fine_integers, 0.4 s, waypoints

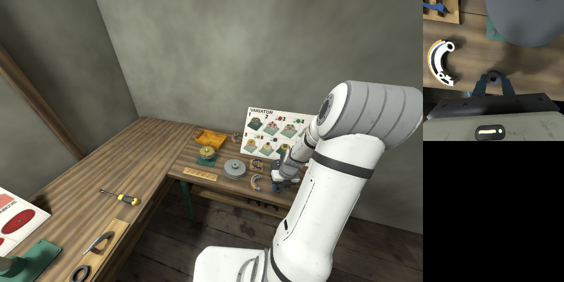R 428 -154 24, 0 0 -100, -1 -100 0, 31. Base. Camera 9 155 662, 77 5 -63, 7 -100 0
42789,-15351,2364,-31415,116,-40,3085,0,0,0

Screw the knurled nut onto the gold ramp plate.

43141,-14596,10402,-31426,-156,-86,19,1,0,-1
